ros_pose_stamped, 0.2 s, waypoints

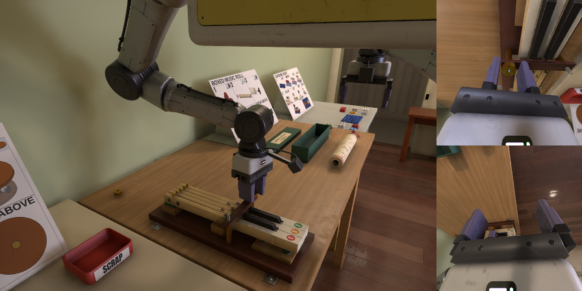R 517 24 271, 0 0 -100, 0 -100 0, 94. L 196 198 91, 0 0 -100, -99 15 0, 34. Camera -351 -65 455, 78 51 -37, 54 -84 -1
right_pose: {position: {x: 0.5174, y: 0.0237, z: 0.2705}, orientation: {x: -1.000, y: 0.000, z: 0.000, w: 0.000}}
right_gripper: {position: 0.0940}
left_pose: {position: {x: 0.1956, y: 0.1976, z: 0.0912}, orientation: {x: 0.652, y: -0.758, z: 0.000, w: 0.002}}
left_gripper: {position: 0.0338}

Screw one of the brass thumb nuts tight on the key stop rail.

right_pose: {position: {x: 0.5172, y: 0.0235, z: 0.2703}, orientation: {x: -1.000, y: 0.000, z: 0.000, w: 0.000}}
left_pose: {position: {x: 0.1951, y: 0.1971, z: 0.0908}, orientation: {x: 0.812, y: -0.584, z: 0.000, w: 0.002}}
